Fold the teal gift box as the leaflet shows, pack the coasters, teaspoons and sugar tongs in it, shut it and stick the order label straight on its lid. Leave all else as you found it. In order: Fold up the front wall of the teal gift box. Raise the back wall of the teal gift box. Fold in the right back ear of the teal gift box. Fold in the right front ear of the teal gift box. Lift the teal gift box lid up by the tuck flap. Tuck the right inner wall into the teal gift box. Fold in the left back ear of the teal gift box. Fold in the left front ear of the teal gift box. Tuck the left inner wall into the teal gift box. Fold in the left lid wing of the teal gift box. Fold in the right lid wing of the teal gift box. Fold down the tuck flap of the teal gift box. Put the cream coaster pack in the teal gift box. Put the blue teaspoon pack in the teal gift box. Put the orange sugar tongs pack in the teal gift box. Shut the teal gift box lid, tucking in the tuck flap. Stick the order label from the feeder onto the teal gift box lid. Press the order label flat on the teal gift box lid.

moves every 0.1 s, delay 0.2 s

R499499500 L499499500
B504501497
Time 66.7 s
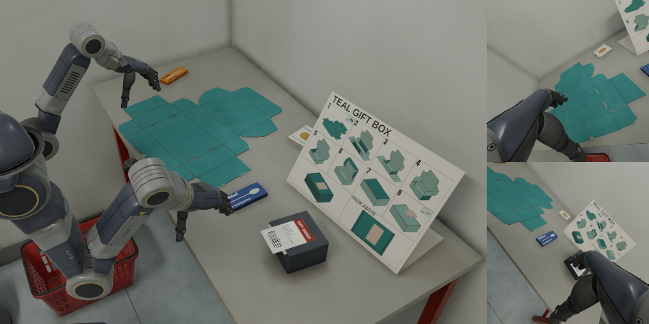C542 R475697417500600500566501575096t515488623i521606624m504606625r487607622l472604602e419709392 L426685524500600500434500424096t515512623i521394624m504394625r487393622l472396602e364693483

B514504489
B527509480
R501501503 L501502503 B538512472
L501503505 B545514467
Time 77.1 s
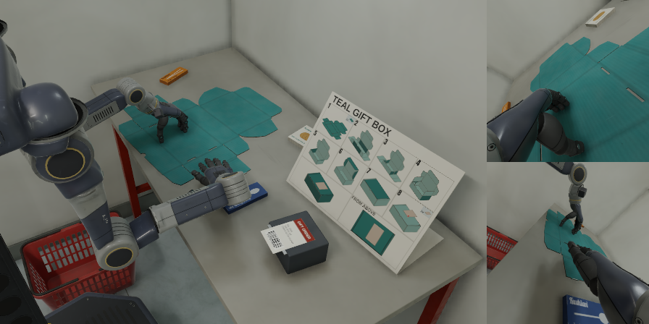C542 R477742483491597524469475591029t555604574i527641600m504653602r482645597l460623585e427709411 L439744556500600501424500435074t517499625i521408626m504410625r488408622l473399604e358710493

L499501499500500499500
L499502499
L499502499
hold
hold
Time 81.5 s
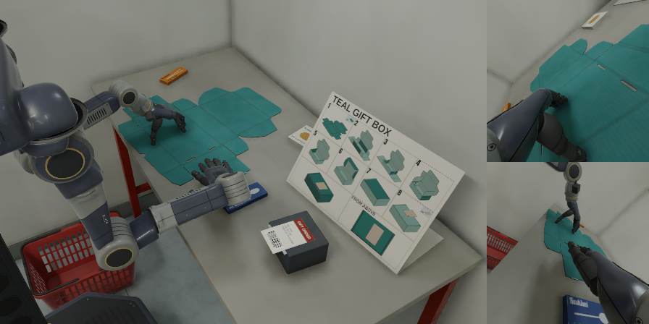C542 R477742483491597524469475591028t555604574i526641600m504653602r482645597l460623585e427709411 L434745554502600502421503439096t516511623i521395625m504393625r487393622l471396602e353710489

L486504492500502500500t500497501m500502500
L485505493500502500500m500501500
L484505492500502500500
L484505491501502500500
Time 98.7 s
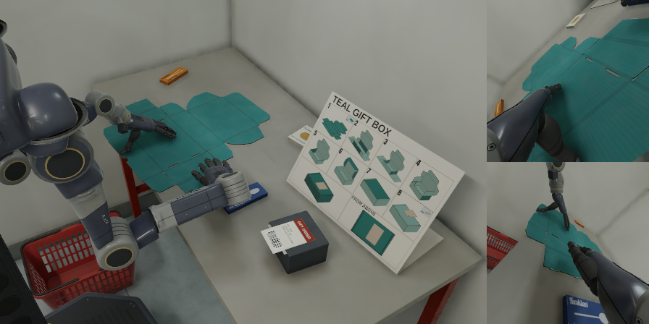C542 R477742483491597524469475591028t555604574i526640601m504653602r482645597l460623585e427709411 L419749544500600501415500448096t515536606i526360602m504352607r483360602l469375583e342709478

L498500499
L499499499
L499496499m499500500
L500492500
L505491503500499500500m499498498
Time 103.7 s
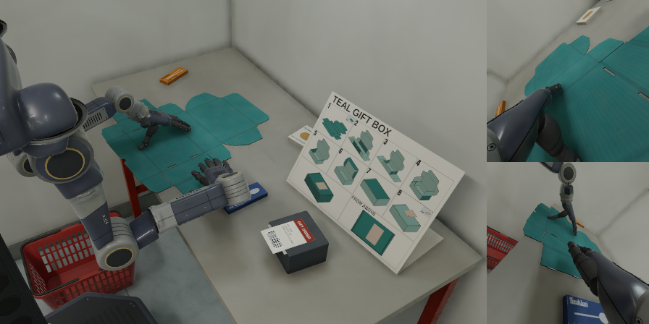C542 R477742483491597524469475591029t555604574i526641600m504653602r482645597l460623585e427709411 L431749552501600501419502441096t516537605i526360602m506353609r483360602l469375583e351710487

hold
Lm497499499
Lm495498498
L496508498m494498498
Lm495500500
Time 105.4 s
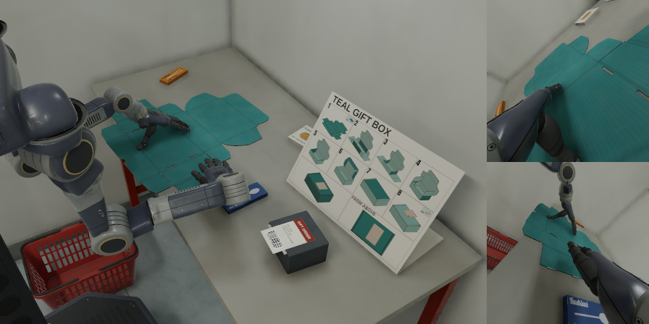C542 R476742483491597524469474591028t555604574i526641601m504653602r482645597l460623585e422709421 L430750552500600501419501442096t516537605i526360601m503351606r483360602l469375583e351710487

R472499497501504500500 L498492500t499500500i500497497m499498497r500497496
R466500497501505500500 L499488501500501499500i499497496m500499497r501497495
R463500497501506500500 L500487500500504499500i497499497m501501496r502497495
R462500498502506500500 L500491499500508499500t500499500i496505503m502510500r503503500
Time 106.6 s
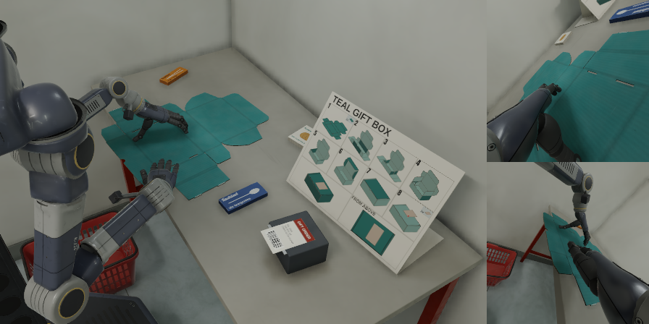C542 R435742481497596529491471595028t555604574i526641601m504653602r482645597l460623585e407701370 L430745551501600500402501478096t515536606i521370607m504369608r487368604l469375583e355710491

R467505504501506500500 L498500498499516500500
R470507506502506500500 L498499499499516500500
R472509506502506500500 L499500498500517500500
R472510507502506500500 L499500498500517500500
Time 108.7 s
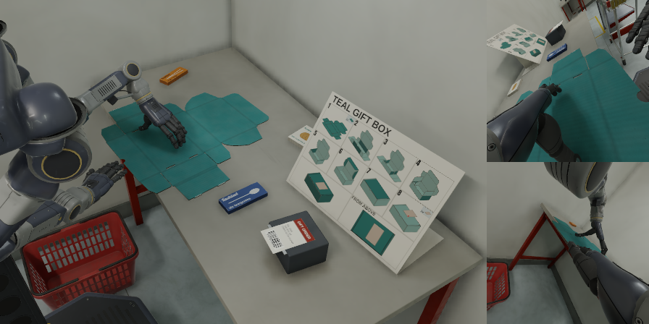C542 R394752490508593535520464591028t555604574i526641601m504653602r482645597l460623585e368685378 L429745549502600497419503558096t515536606i521370607m504369608r487369604l469375583e366706508

Re506503496
hold
Re508504496
hold
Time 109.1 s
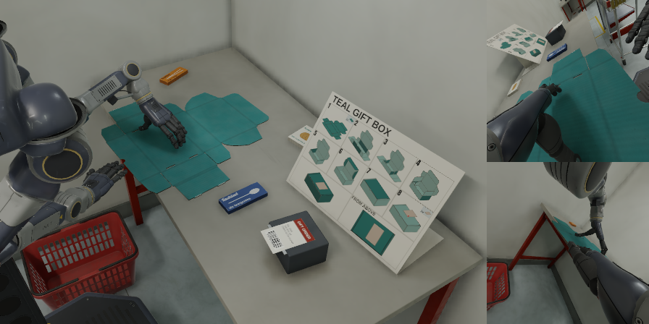C542 R394752490508593535520464591028t555604574i526641600m504653602r482645597l460623585e370686377 L429745549502600497419503558096t515536606i521370607m504369608r487369604l469375583e366706508

Re508505496
hold
Re511507495
Re515508494
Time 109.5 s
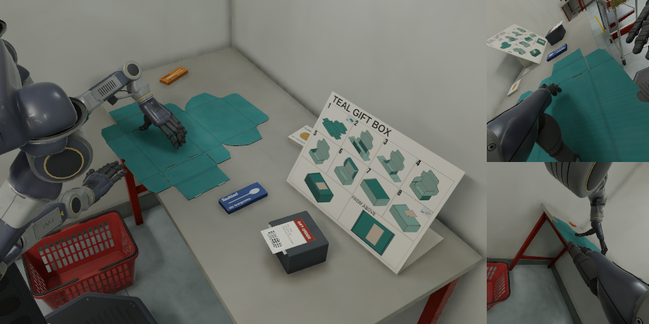C542 R394752490508593535520464591028t555604574i526641600m504653602r482645597l460623585e373688376 L429745549502600497419503558096t515536606i521370607m504369608r487369604l469375583e366706508

Re516508494
Re517509495
Re520510494
Re523511495
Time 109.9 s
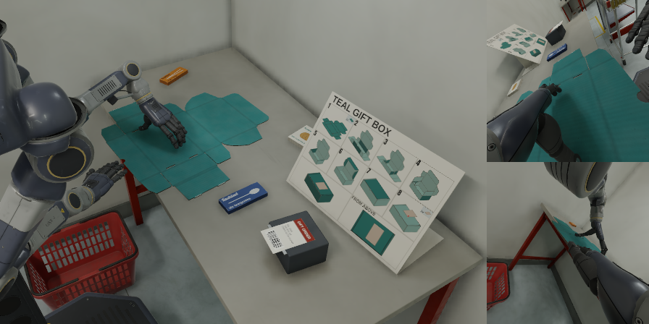C542 R394752490508593535520464591028t555604574i526641600m504653602r482645597l460623585e380692373 L429745549502600497419503558096t515536606i521370607m504369608r487369604l469375583e366706508

Re526511496
Re529512497
Re530512498
Re530511500
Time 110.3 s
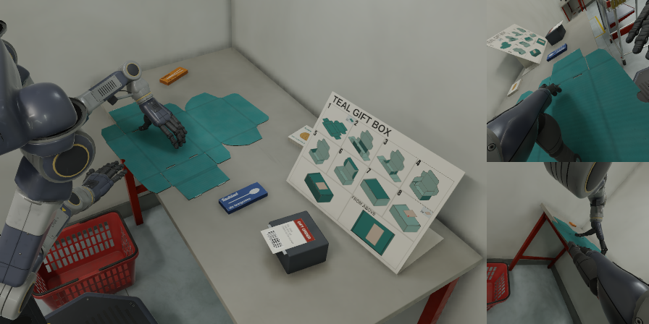C542 R394752490508593536520464591028t555604574i526641600m504653602r482645597l460623585e391697371 L429745549502600497419503558096t515536606i521370607m504369608r487369604l469375583e366706508

Re530510502
Re529509503
Re525507504
R499501500e517505505 L500500499
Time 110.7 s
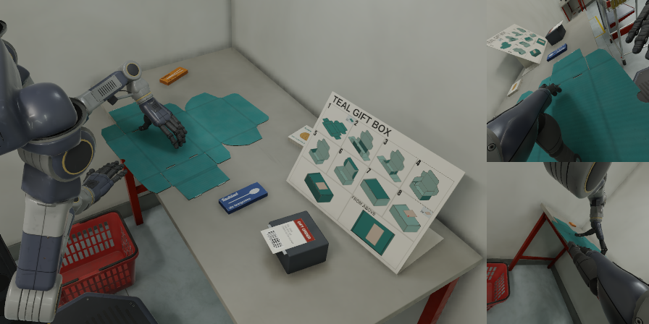C542 R394752490508593536520463591029t555604574i526641600m504653602r482645597l460623585e404701372 L429745549502600497419503558096t515536606i521370607m504369608r487369604l469375583e366706508

R498504500
R496509502500501500500 L500501500501501500500
R495513504500502500500 L500502500
R495516505500503500500 L501502500
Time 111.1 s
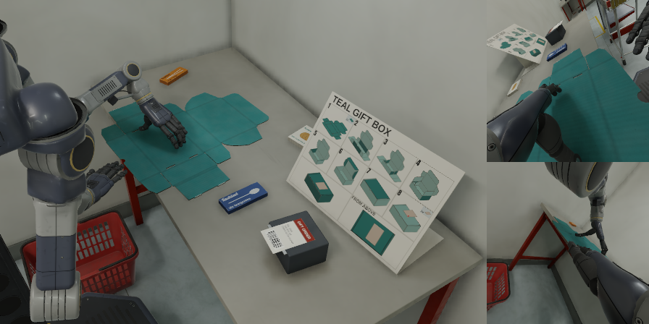C542 R394753490508593535521464591029t555604574i526641600m504653602r482645597l460623585e408703374 L429746549502600497419503559096t515536606i521370607m504369608r487369604l469375583e366706508

R495518505500503500500 L501502500500501499500
R494519505501502500500 L501502500
R494519505501502500500 L501502500501501500500
R495518506500503500500 L501502500
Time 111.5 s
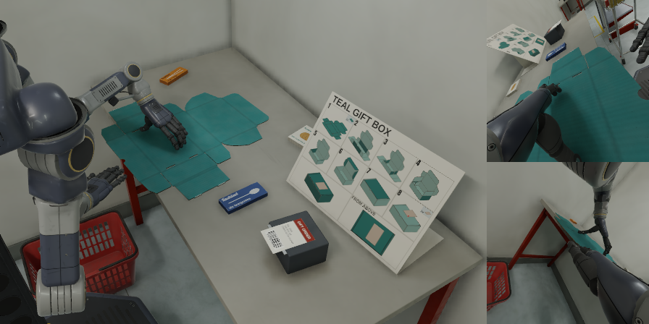C542 R392762493510593535525463590029t555604574i526641600m504653602r482645597l460623585e410706380 L429747549503600497420504560096t515536606i521370607m504369608r487369604l469375583e366705509

R496517506500503500500
R498513507 L500501500
R501508508 L500501499
R504504509
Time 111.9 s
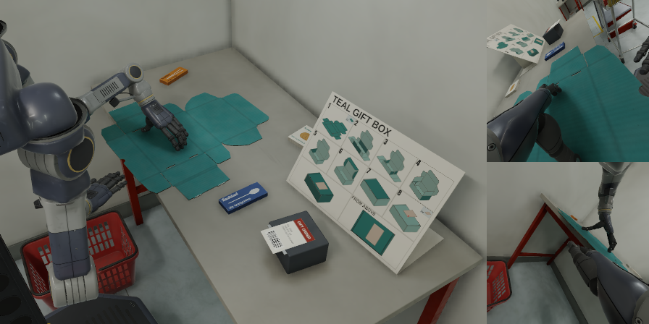C542 R390769496511593535528463589029t555604574i526641600m504653602r482645597l460623585e413708388 L430748550502600498420503560096t515536606i521370607m504369608r487369604l469375583e366705509

R504502510500500500500 L499501498
R504502510 L499501499
R505502511 L500501500
R505503510 L500501500
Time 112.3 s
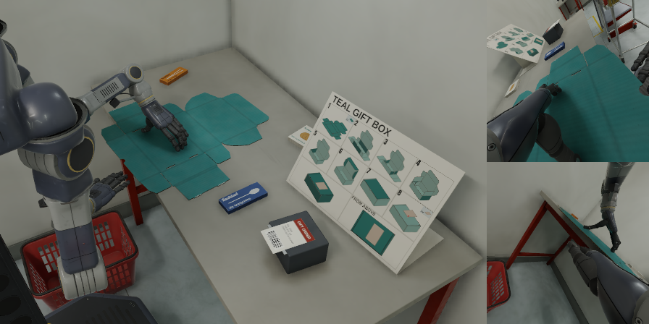C542 R392771500511593535528463589029t555604574i526641600m504653602r482645597l460623585e416709393 L430748549502600498420503560096t515536606i521370607m504369608r487369604l469375583e366705509

R505503510 L499502499
R504502509 L499502499
R503502507
R502501505 L499502499
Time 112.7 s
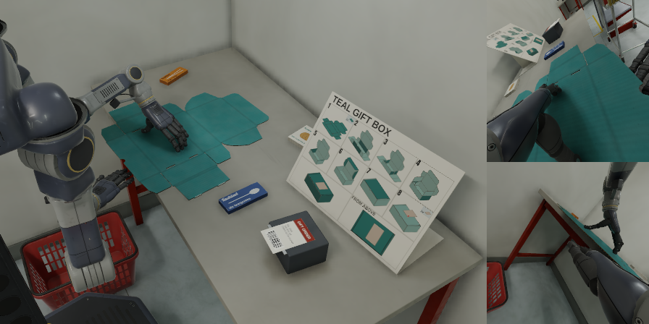C542 R394772505511593535528463589029t555604574i526641600m504653602r482645597l460623585e418710398 L430749550502600499420502560096t515537606i521370607m504369608r487369604l469375583e366705509

R500500503
Lm500501500
hold
R500500499
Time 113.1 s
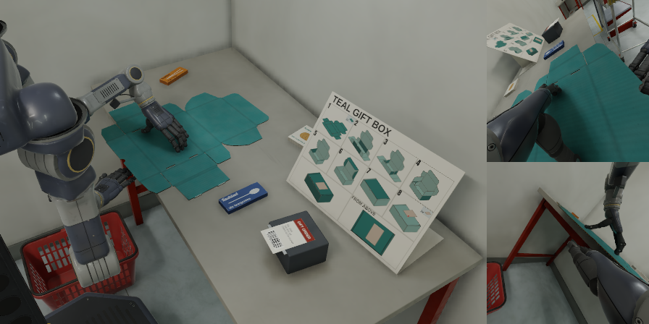C542 R395772507511593535528463589029t555604574i526641600m504653602r482645597l460623585e419710401 L430749550502600499420502560096t515537606i521370607m504369608r487369604l469375583e366705509

hold
Ri500500499 Lm500501501
R500498500 L499503500500501500500
R500495501 L499504500501501501500t500499501m501501501
R500491501i500501499
R500489500i501504495 Lm500502502
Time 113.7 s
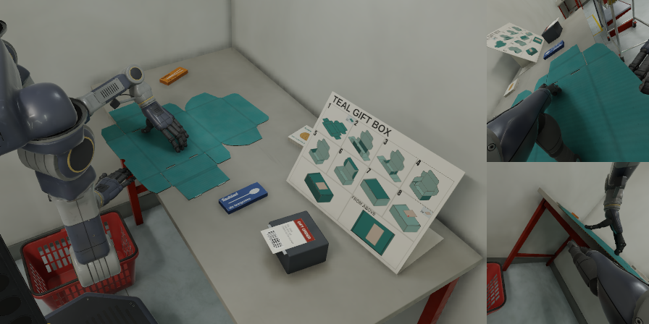C542 R395772507511593535528463589028t555604574i526639602m504653602r482645597l460623585e419710400 L430749550501600499421502561096t516537606i521370607m504369607r487369604l469375583e366705509

R500487499 Lt499499501m500503503
R500487497
R500487496
R502486497499500500500i500503496r500500501 Lm500504503
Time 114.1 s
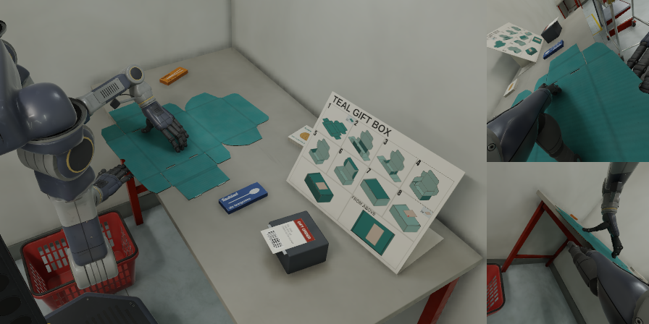C542 R395767507511593535528463589028t555604574i526640601m504653602r482645597l460623585e417710397 L430749550502600500421501561096t516537606i521370607m504368607r487369604l469375583e366705509

R503485497
R504485498r499502498 Lt498499501
R504485498l501498502
R505485498500501500500m500501499r499502497 L499504498m500505503
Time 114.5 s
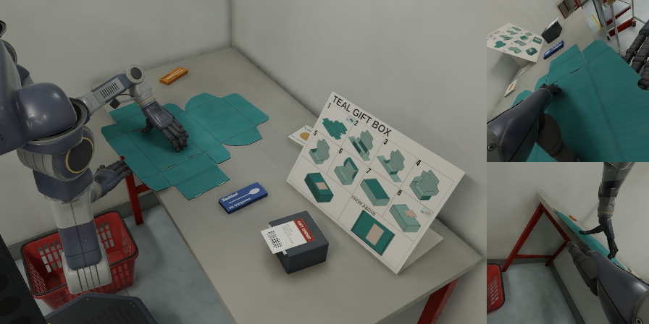C542 R396761506510594534528465589028t555604574i526640601m505653603r483643600l460623586e415709394 L430749550502600500420502561096t516537606i521370607m504368607r487369604l469375583e366705509

R506486499r498504495l500499500
R507487500m500501498r498503497l499502497
R508487500r497504495l499502498
R509487499500500500500l499502497 Lm501506504
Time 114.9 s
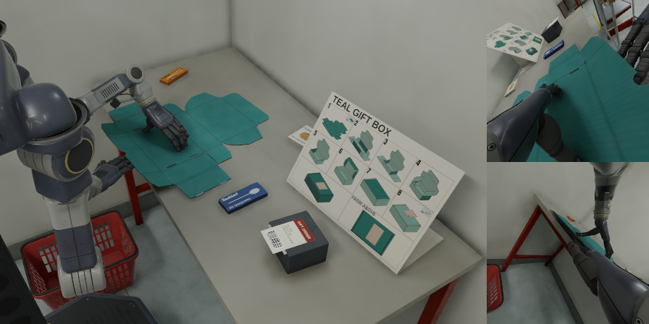C542 R397756505510594533528466590028t555604574i526640601m505654602r484642600l461621587e414709392 L430749550501600500420501560096t516537606i521370607m503368607r487369604l469375583e366705509

R510488499m499501499r497505493l499502498 Lm502506504
R511488500500501500500m498500500r497504494 Lt497498502
R512488501499501500500m498501500 L497506499m503507504
R513488501498501500500m498501499r496505493l498502497
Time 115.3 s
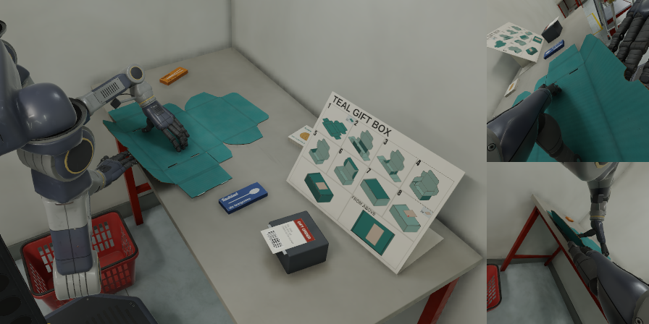C542 R401752505509594532527467590028t555604574i526640601m505653602r484642601l461622586e412708390 L430749550501600500420501560096t516537606i521370607m502368608r487369604l469375583e366705509

R513489502498502501500r496506492 Lm504507504
R514489502499502501500m499498502r496506491l498502497
R513490502499501500500m500500499r495507490 Lm504508504
R514492502498501500500m501500500r495507489
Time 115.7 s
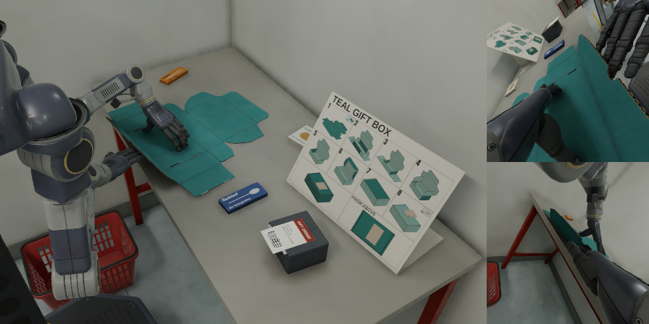C542 R405748505508596527528472592027t555604574i526640601m504651605r484641603l460623585e412709390 L430749550502600500420501560096t514536606i521370607m503369608r487369604l469375583e366705509

R515493502498501501500m501504494r494507488 Lt500499501m504508504
R514495503498501501500r494508487l501499501
R515496503497501501500r495508487l501499502 Lt502500500
R514497503r495507488 Lt503500500m501506503
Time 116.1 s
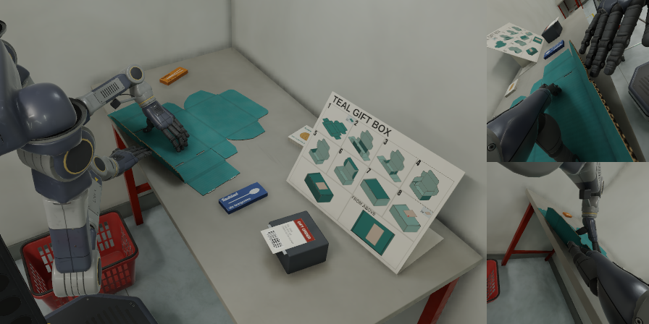C542 R411745506507597524528475593026t555604574i526640601m504649607r483642600l459624583e413709392 L430749550502600500420502560096t512536607i521370607m505371608r487369604l469375583e366705509

R511498502499501500500r495506489 Lm501505503
R507499501499501500500m500499500 Lt504500500m500505503
Rm500503496r495505494
R502499501r495504496 Lt504500500m500505503
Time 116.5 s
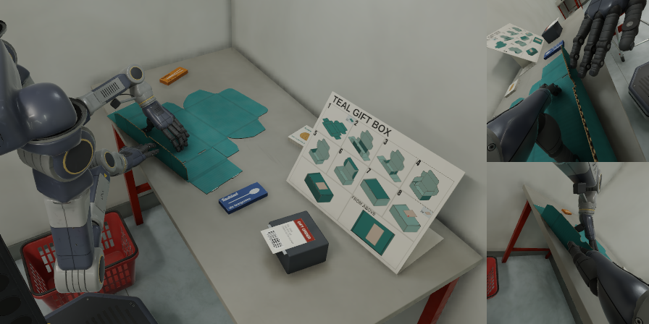C542 R415745507506598520528479593027t555604574i526640601m505650606r482646591l460623585e413709394 L430749550502600500421502561096t513536606i521370607m506371608r487369604l469375583e366705509

Lm500504503
Rr497503497
R501500500r497503498 Lt502499501
hold
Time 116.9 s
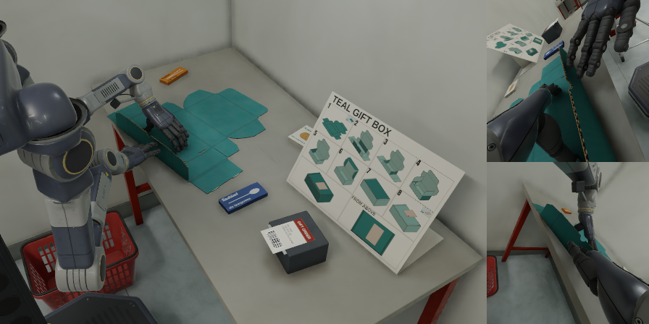C542 R416744507506598520529479593026t555604574i526640601m505650607r481648591l460623585e414709394 L430749550502600500421502561096t515537606i521370607m505370608r487369604l469375583e366705509

Rr498502498
Rr498502498
Rr498502498
R499501499r498502499 Lm500504502
R498502498
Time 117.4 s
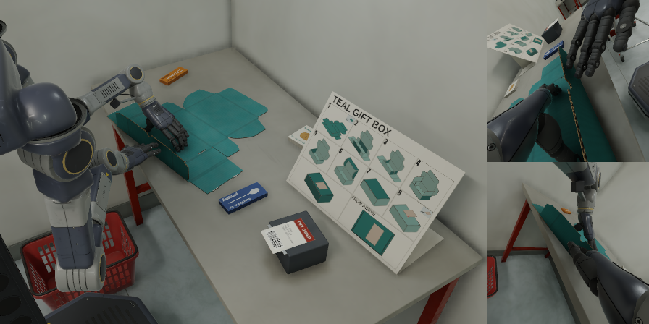C542 R416744507507598520529479593027t555604574i526640601m505650606r481648593l460623585e414709394 L430749550502600500421502561096t516537606i521370607m504370608r487369604l469375583e366705509

R496503497501501500500r499500501
R494504496503501500500
R492506495503501499500 Lm500504503
R492507494502501499500r499499501 Lt501498501
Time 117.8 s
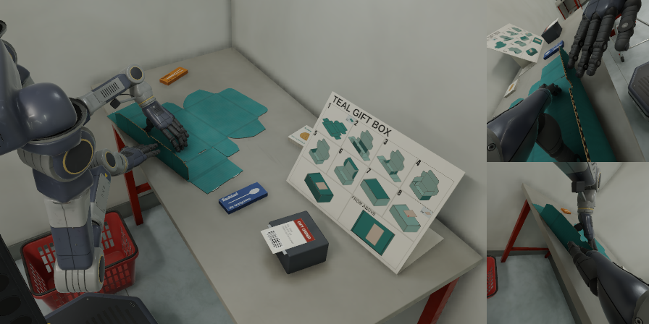C542 R415745506507597523530476593027t555604574i526641601m505650606r481648594l460623585e412709392 L430749550502600500421502561096t516537606i521370607m504370608r487369604l469375583e366705509

R492508495502501500500r499499501
R493509496503501500500r499499501
R494508497503501499500r500499500 Lt501499502
R494507498r500501498 Lm500504503
